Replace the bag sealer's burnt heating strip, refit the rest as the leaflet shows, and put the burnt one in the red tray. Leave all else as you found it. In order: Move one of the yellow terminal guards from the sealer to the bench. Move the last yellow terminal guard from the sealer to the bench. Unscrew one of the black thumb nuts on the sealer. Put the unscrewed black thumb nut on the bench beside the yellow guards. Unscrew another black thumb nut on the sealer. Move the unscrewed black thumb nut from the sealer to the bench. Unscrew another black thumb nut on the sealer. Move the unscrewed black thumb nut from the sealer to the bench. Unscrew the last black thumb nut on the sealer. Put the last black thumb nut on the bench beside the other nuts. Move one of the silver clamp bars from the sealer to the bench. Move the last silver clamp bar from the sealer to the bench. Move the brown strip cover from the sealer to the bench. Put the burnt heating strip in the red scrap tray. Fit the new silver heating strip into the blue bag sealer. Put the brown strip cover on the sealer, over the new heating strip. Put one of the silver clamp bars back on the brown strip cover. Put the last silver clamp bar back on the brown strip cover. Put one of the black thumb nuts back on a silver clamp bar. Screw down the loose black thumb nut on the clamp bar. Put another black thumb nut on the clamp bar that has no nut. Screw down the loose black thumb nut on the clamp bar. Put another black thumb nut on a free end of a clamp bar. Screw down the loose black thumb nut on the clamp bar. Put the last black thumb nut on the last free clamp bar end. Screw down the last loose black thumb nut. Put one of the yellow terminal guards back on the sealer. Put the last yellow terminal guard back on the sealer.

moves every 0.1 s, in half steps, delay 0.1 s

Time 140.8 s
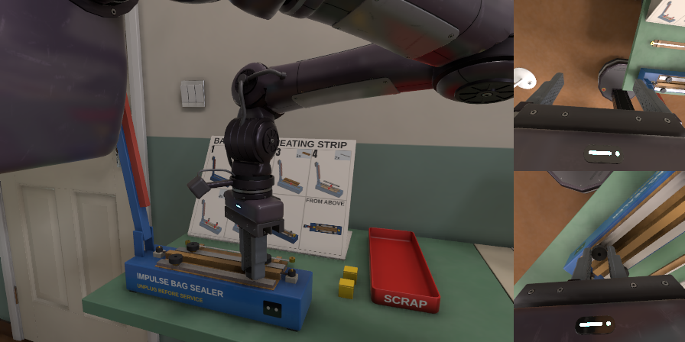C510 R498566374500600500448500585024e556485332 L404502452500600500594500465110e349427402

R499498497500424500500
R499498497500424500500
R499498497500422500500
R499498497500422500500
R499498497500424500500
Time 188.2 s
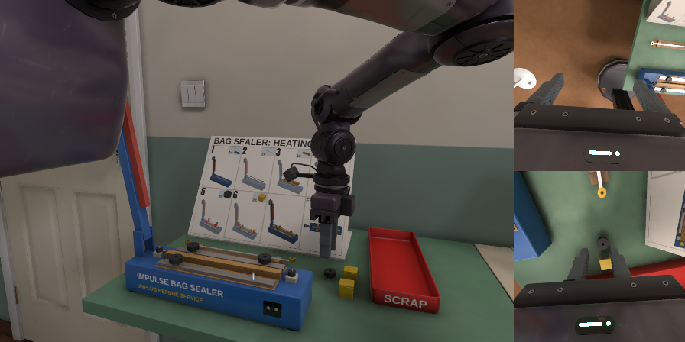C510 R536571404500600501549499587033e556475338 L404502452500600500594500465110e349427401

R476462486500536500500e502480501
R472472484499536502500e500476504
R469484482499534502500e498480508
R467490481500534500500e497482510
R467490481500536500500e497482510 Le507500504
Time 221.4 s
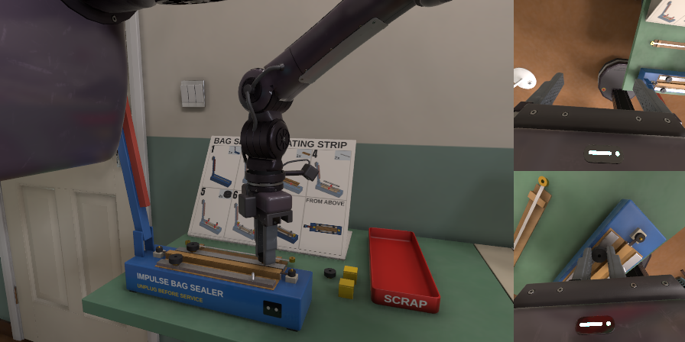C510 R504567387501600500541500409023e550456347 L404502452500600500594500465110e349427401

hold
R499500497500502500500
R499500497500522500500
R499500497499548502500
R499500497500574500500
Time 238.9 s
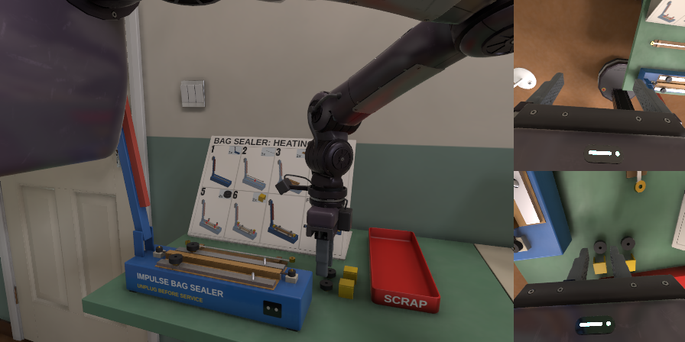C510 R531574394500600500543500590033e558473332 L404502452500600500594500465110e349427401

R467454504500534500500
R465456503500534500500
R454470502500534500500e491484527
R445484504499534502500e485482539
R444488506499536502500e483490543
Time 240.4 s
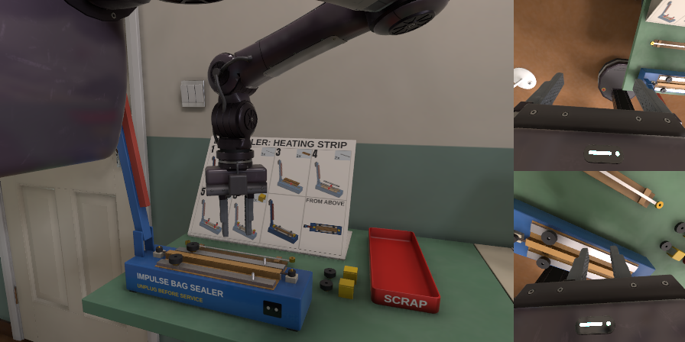C510 R489560399501600500599499513033e543463358 L404502452500600500594500465110e349427401

R437502505501534503500
R443506503500530500500
R449508504500526500500
R465512503
R482516500502504501500
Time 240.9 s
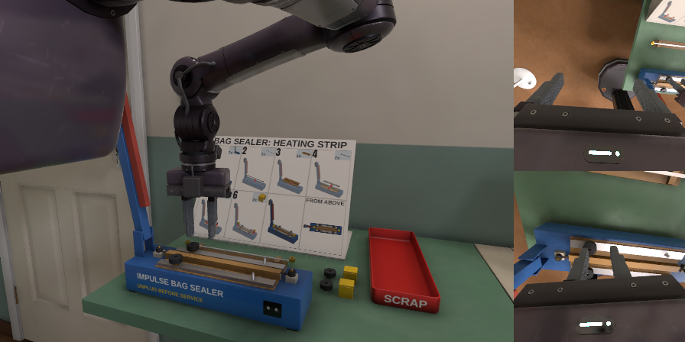C510 R471561401500600500598500482033e532467368 L403502452500600500594500465110e349426401

R492514498
R496508498500500500500
hold
hold
R499498497
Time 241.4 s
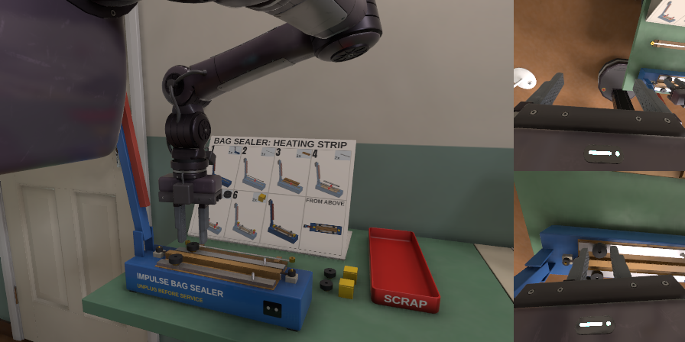C510 R468564401500600500598500481033e529469370 L404502452500600500594500465110e349426401

hold
hold
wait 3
R504498497
hold
hold
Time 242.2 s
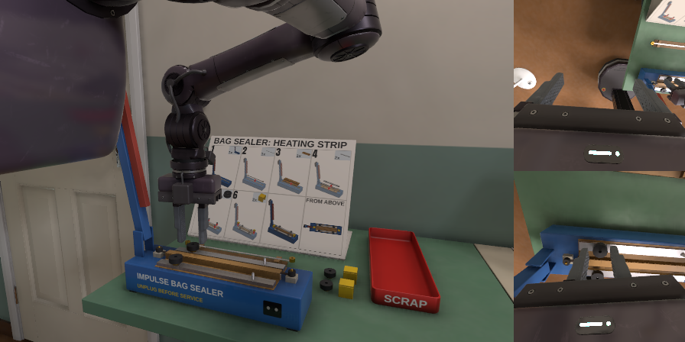C510 R468564401500600500598500481033e529469370 L403502452500600500594500465110e349426401

hold
R501502498
R500506496
R500508496
R500510496
R502510496
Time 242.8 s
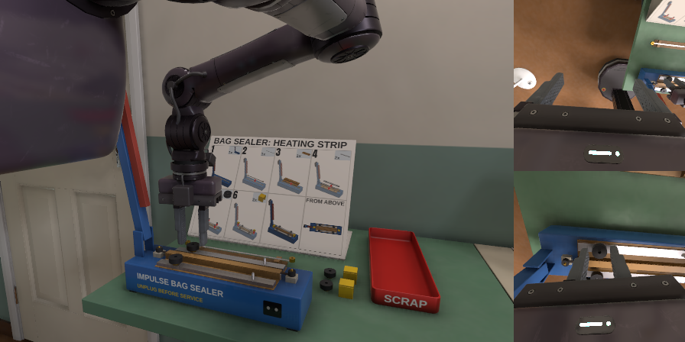C510 R468565401500600500598500481033e529470370 L403502452500600500594500465110e349426401

R502506496
R501502498502500501500
hold
hold
hold
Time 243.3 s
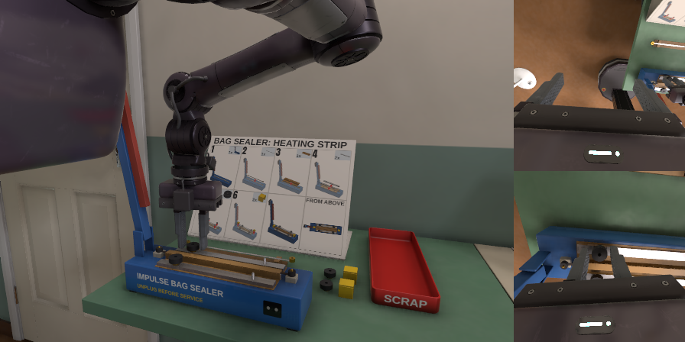C510 R469567401500600500598500481033e530471370 L403502452500600500594500465110e349426401

R498498499500500500495
hold
R501498498
hold
hold
R502498496500500500495
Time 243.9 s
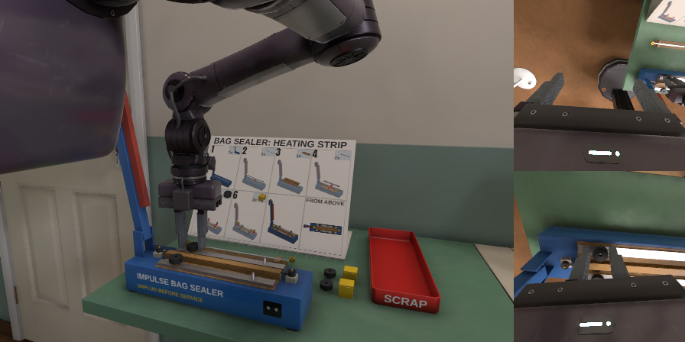C510 R468567401500600500598500481028e529471370 L403502452500600500594500465110e349426401

hold
R499498497500500500495
hold
R499498497500500500495
hold
R499498497500500500504
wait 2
R499498497500474500500
R499498497500444500500e493482505
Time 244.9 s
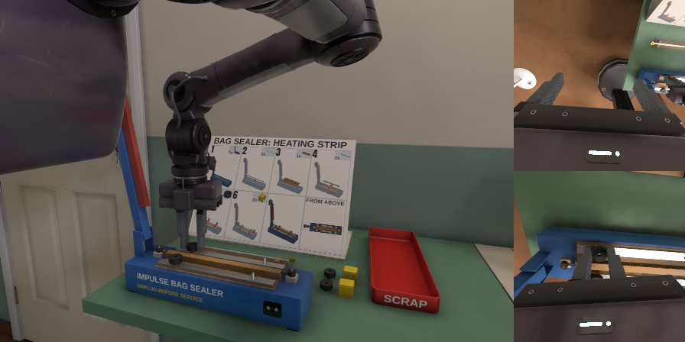C510 R469567401500600500599500483024e529471370 L404502452500600500594500465110e349426401

R498498499502422501500e493474505
R499498497502408501500e493474505
R499498497500402500500
R499498497500400500504
R501498498500398500500
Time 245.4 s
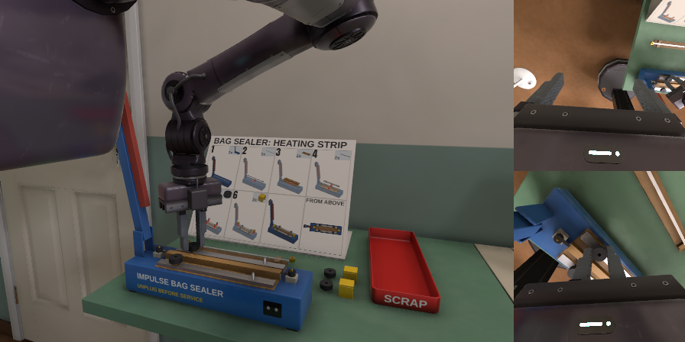C510 R468567401500600500579500561023e527465371 L404502452500600500594500465110e349426401

R501498498500398500500e486470506
R501498498500400500500e483468507
R501498498500400500500e484472505
R501498498500400500500e484472505
R500498500500400500500e482472505
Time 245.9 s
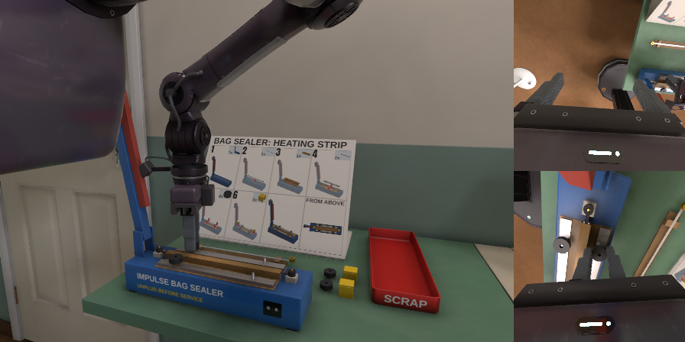C510 R468567401500600500494500600022e524457373 L403502452500600500594500465110e349426401

R500498500500400500500e479470505
R500498500500400500500e479472505
R500498500500400500500e478472505
R500498500500400500500e476470504
R499498502502398501500e474472503
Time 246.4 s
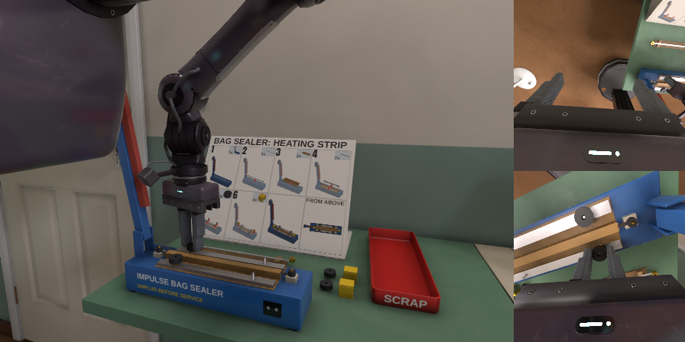C510 R468567401500600499414500551022e518449374 L404502452500600500594500465110e349426401

R499498502502398501500e487488503
R499498502500400500500e496498500
R499498502500400500500e497502501
R499498502502400501500e502504501
R499500502501402503500e499500502
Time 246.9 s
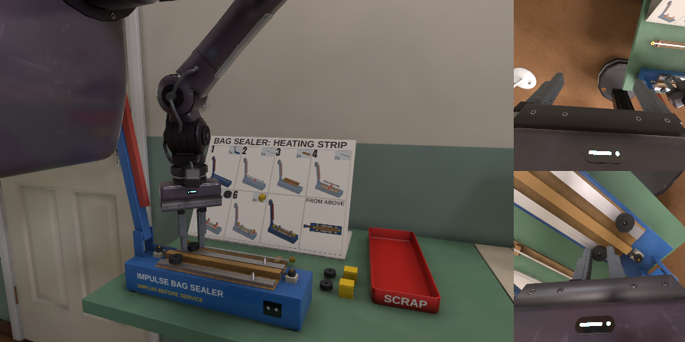C510 R468567400501600499410500457022e515445374 L404502452500600500594500465110e349427401

R499500502501416503500e502504501
R499500502502436501500e507510499
R497500501502466501500
R497500501502490501500
hold
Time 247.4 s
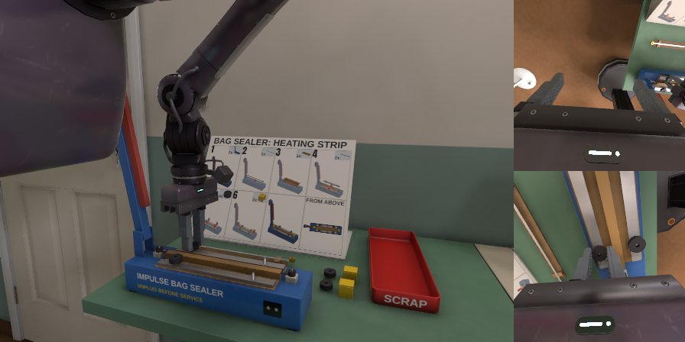C510 R468567400501600499448500414022e515446374 L404502452500600500594500465110e349426401

hold
R501498498500500500500
hold
hold
hold
R501498498500500500500
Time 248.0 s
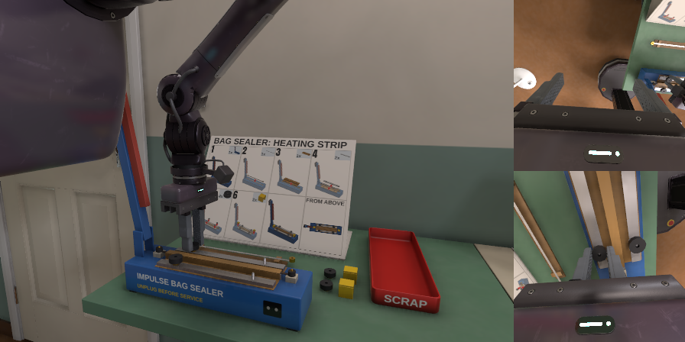C510 R468567400501600499449500414022e515446374 L403502452500600500594500465110e349426401

hold
hold
hold
R502498496500500500514
R502498496500500500510
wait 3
R501500498
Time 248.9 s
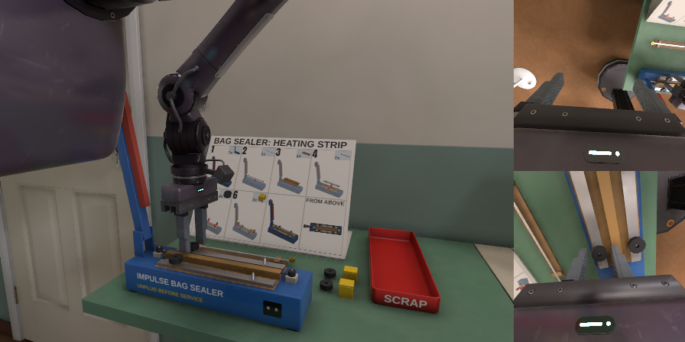C510 R469567400501600499449500414033e516445374 L403502452500600500594500465110e349426401

R501500498502508501500
R498500499502530501500
R497500501500556500500
R497500501500578500500
R499498497500594500500
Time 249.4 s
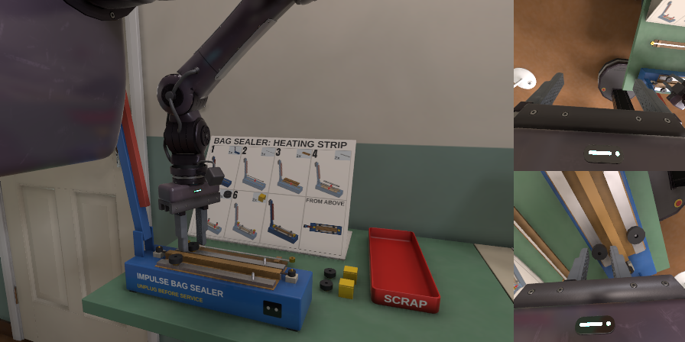C510 R468567401501600499425500434032e517448374 L403502452500600500594500465110e349426401

R501498498502600501500e520528496
R501500498502600501500e517528497
R499500497500600500500e514530498
R502500496500600500500e515532496
R502500496500600500500e515532496
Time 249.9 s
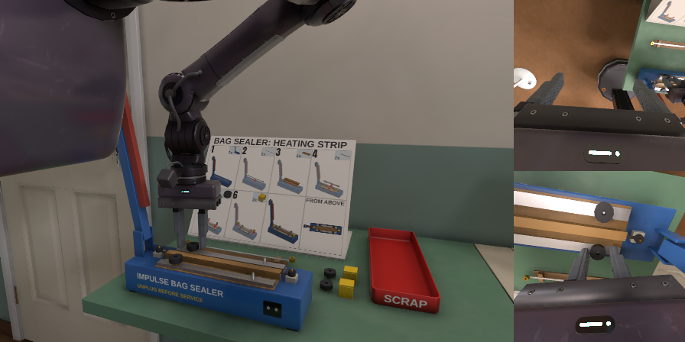C510 R468567401500600500403500523032e523456373 L403502452500600500594500465110e349426401

R501498498500600500500e511528496
R501500498500600500500
R500500496500602500500
R499498497500602500500
R501500498500600500500e505524498
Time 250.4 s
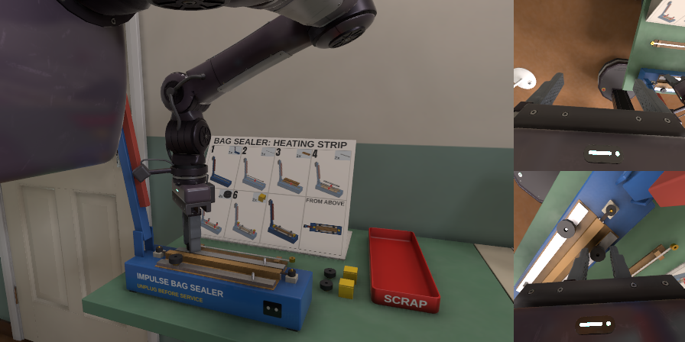C510 R468567401499600500465500594032e527464371 L403502452500600500594500465110e349427401

R501500498500600500500
R501500498500600500500
R502500496500600500500e504522497
R501498498500600500500e496500503
R499498497500600500500e496500503
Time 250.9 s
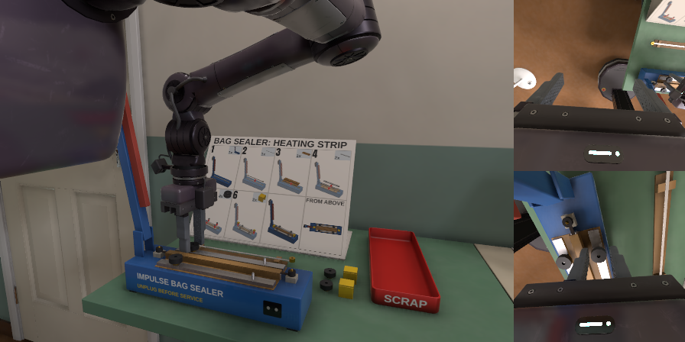C510 R468567401500600500557500582032e529471370 L403502452500600500594500465110e349427401

R498498499500602500500e496496503
R501500498500602500500e497504501
R501498498500596500500e501510498
R502500496500582500500e501516498
R503500499500560500500e501516498
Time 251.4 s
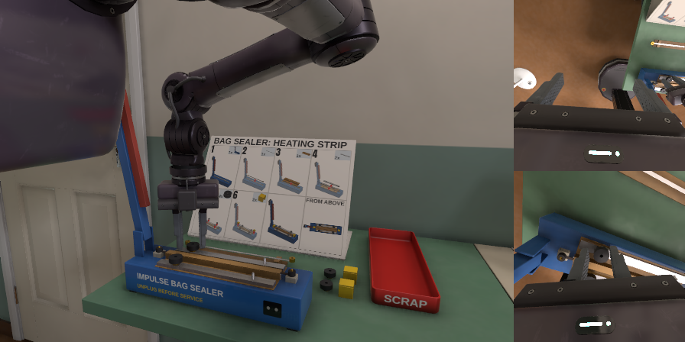C510 R468567401500600500600500501032e529471370 L403502452500600500594500465110e349426401

R501498498500532500500
hold
hold
hold
R503500495
R504500493502500501496
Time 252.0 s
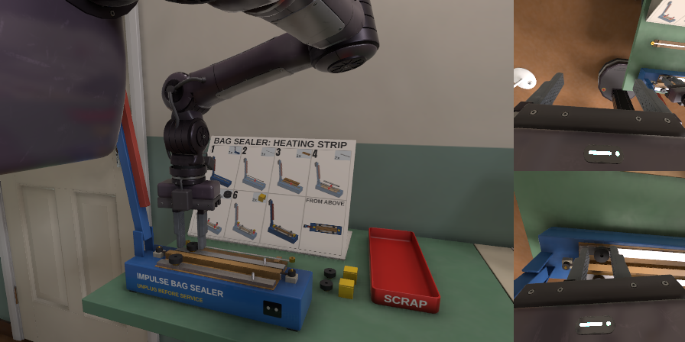C510 R468567401501600500598499481032e529473370 L403502452500600500594500465110e349426401

hold
R502498496500500500500
R502498496500500500496
hold
R499498497500500500496
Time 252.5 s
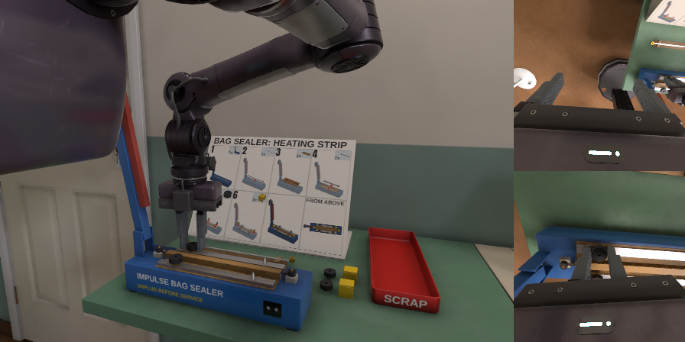C510 R469567401500600500598500480025e530473369 L404502452500600500594500465110e349426401

hold
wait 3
R499498497500474500500
R499498497500444500500
R499498497500422500500
R499498497500408500500e492474507
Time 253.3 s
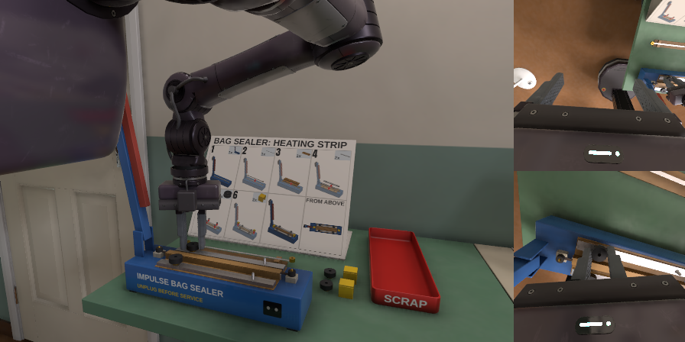C510 R469567401500600500600500501024e530472370 L404502452500600500594500465110e349426401

R499498497500402500500e489472508
R499498497500400500500e492474507
R499498497500400500500e490474506
R499498497500400500500e488474507
R499500497500400500500e488476505
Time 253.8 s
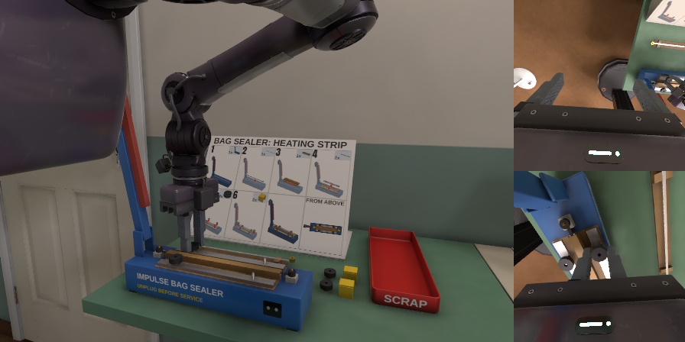C510 R468567401500600500550500586024e527465371 L404502452500600500594500465110e349426401

R499500497500398500500e488474505
R499500497500398500500e486474506
R499500497500400500500e483472507
R499500497500400500500e484474505
R499500497500400500500e482474505
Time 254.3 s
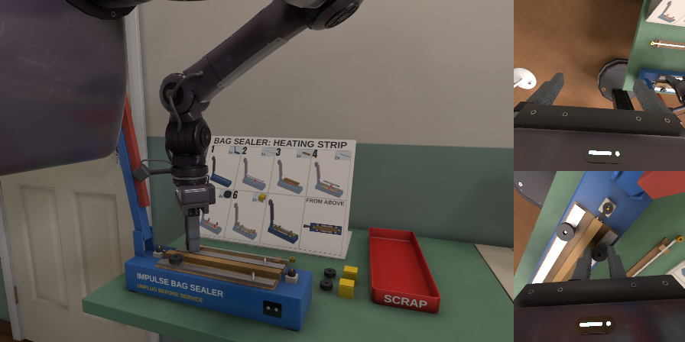C510 R468567401500600500466500594024e524457373 L404502452500600500594500465110e349426401

R498500499500400500500e479472505
R498500499500398500500e478472505
R498500499500398500500e478472505
R499500497500400500500e476472504
R499500497500400500500e476472504
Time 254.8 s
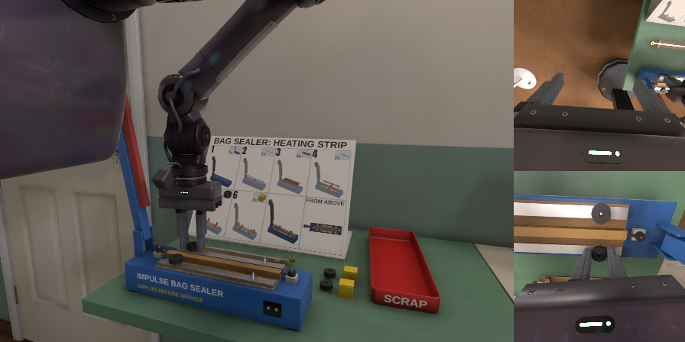C510 R468567401500600500401500514024e518449374 L404502452500600500594500465110e349427401

R498500499500400500500e487490503
R498500499500400500500e496500503
R498500499499402502500e502504501
R498500499499416502500e500502500
R498500499499436502500e506508501
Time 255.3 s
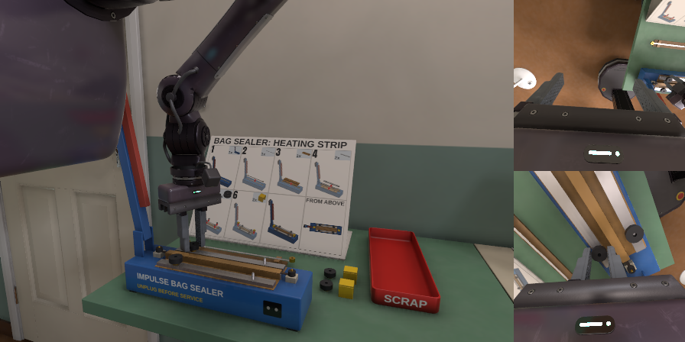C510 R468567401501600499430500428024e515446374 L404502452500600500594500465110e349426401

R499500497502466501500e509512500
R499500497502490501500
hold
hold
R499500497499500502515
R499500497499500502508
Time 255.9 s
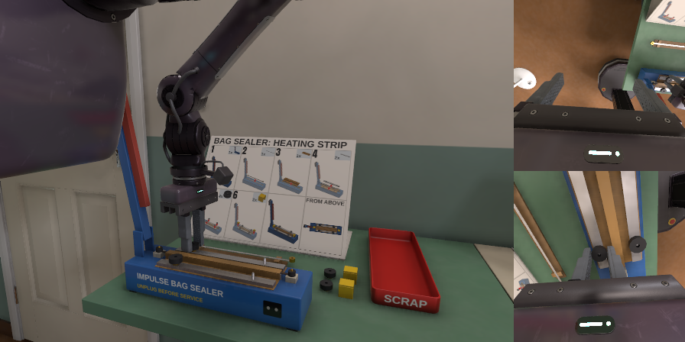C510 R468567401501600500448500414024e516446374 L403502452500600500594500465110e349427401

hold
hold
R501500498500502500500
hold
R501498498500506500500
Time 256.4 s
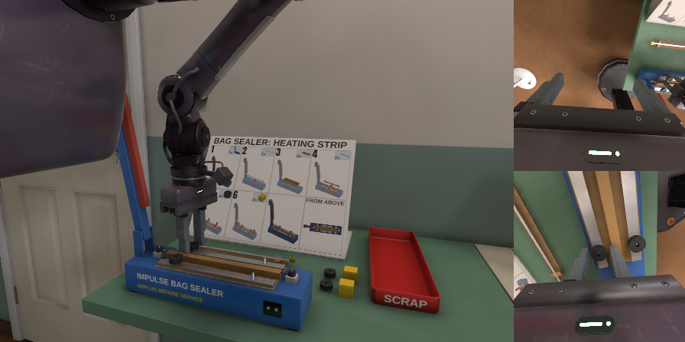C510 R468567401500600499449500414032e516447374 L403502452500600500594500465110e349427401

R501498498500526500500
R501498498500552500500
R502500496500576500500
R502500496502592501500
R501500498501598498500
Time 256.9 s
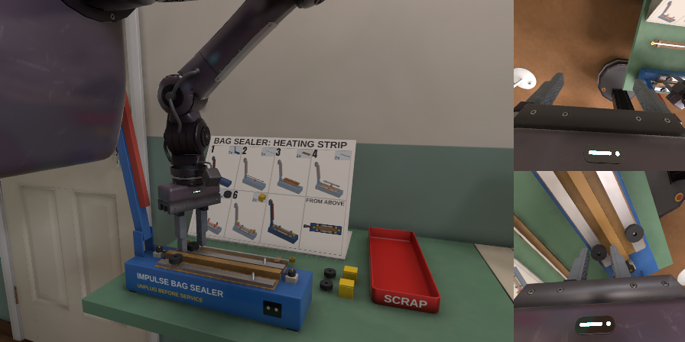C510 R468567401500600499420499439032e519450374 L403502452500600500594500465110e349427401

R501498498500600500500e514528498
R501498498500602500500e515526496
R499498497500600500500e515528496
R500500496500600500500e513530497
R502500496500600500500
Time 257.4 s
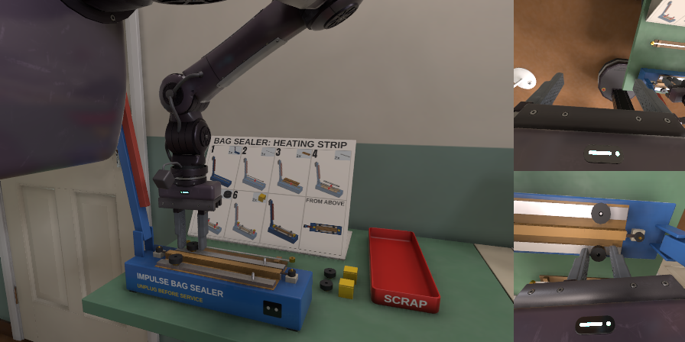C510 R468567401499600499405500531032e524458373 L403502452500600500594500465110e349427401

R501500498501600498500
R501498498500600500500
R501498498500600500500
R501500498500600500500e505522498
R499500497500600500500e504520497
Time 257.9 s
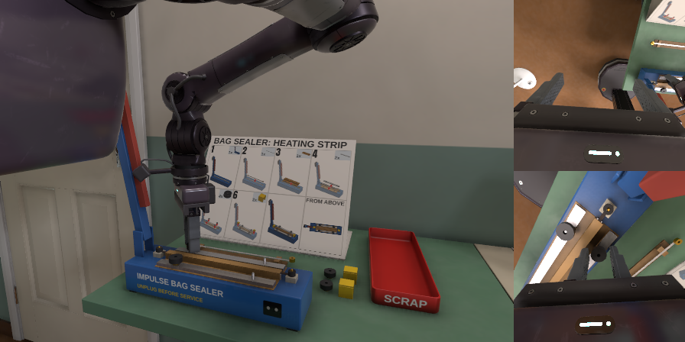C510 R468567401499600500463500593032e528467371 L403502452500600500594500465110e349426401

R501496498500600500500e504524497
R501498498500600500500e500510500
R502498496500600500500e496500503
R501498498500602500500e501508498
R502500496500600500500e497504501
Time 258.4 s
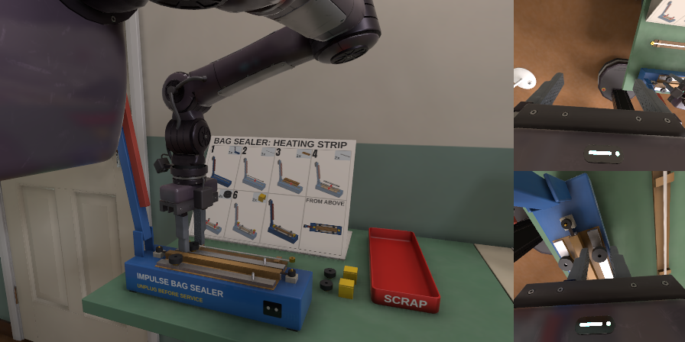C510 R468567401500600500564500577032e529470370 L403502452500600500594500465110e349427401

R500500496500600500500e496500503
R499498497500598500500e500512500
R501498498500582500500e504518496
R502498496500564500500e502516496
R502500496500536500500e501508498
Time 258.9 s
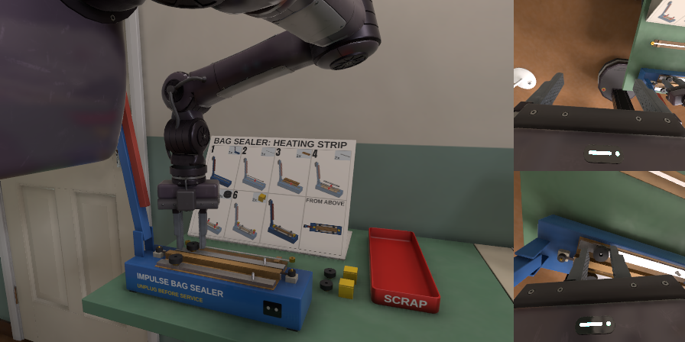C510 R468567401500600500600500497032e529473370 L403502452500600500594500465110e349426401

hold
hold
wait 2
R504500497500500500496
hold
hold
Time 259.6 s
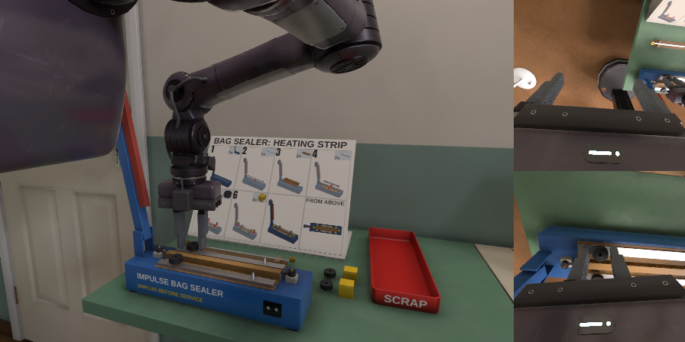C510 R468567401500600500598500481032e530474369 L403502452500600500594500465110e349426401

hold
R501498498502500501496
hold
R499498497500500500496
hold
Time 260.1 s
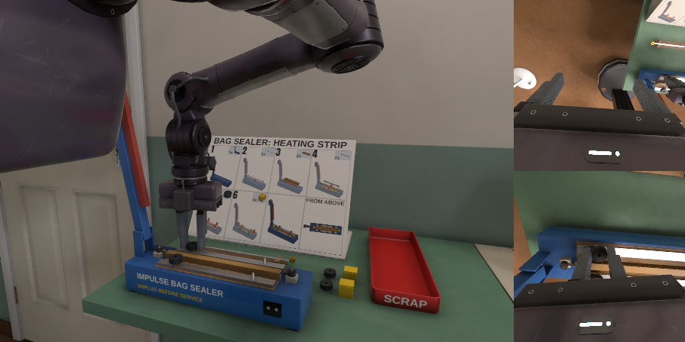C510 R469567401500600500598500481024e530474369 L403502452500600500594500465110e349426401

R499498497500500500496
hold
hold
R499498497500474500500
R499498497500446500500
R501498498502424501500
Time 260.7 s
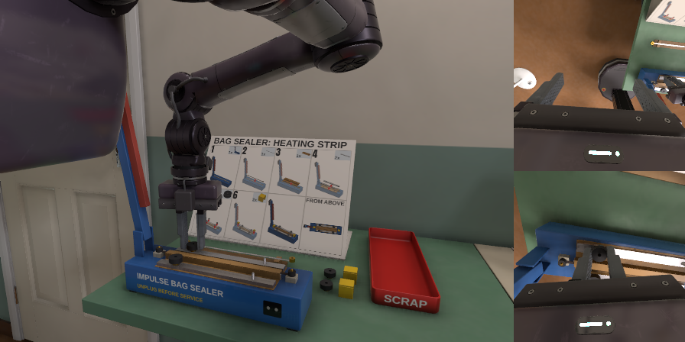C510 R469567401500600500600500495023e530473370 L404502452500600500594500465110e349426401

R501498498502408501506e495474506
R501498498500400500500
R501498498500400500500
R501498498500400500500
R501498498500400500500e488472507
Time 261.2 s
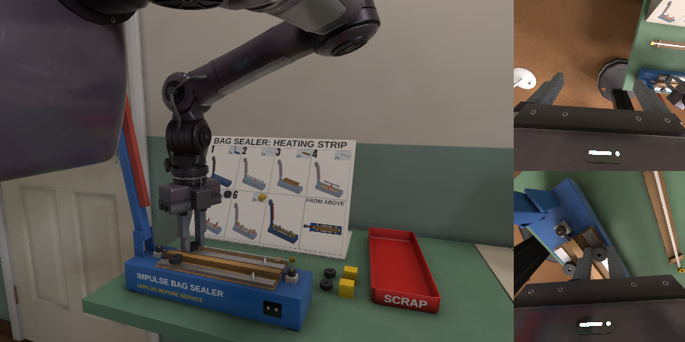C510 R468567401500600500566500575023e528467371 L403502452500600500594500465110e349427401

R501498498500400500500e488468507
R501498498500400500500e488472505
R501498498500398500500e486474506
R501498498500398500500e486474506
R501498498500400500500e484472505
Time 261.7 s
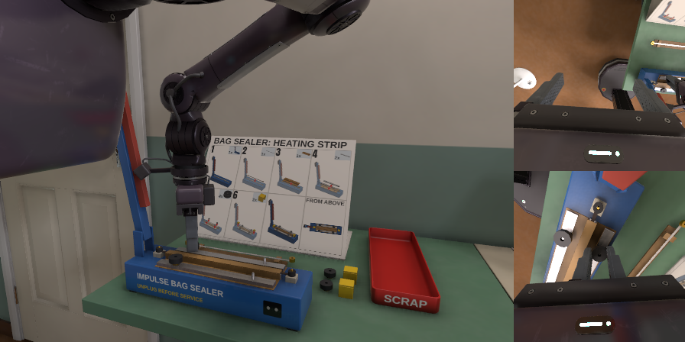C510 R468567401500600500474500597023e525460372 L403502452500600500594500465110e349427401

R501500498500400500500e482472505
R501500498500400500500e479472505
R501500498500400500500e479472505
R500500500500400500500e478472505
R500500500500400500500e476472504
